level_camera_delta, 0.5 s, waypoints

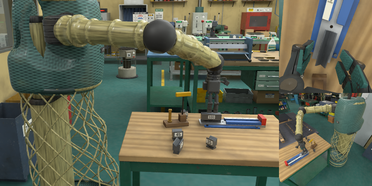R 363 470 1298, 0 100 0, -8 0 -100, 62. Base. Camera 563, 0 29 96, 100 1 0

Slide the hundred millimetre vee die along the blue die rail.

R500546500500499500500 B500500500
